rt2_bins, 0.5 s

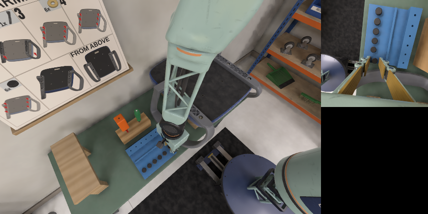R 370 -554 40, 0 0 -100, -1 -100 0, 36. Base. Camera 544 -409 841, -31 -39 -87, -78 63 -1

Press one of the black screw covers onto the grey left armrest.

0 128 128 129 128 128 128 234 128 128 128
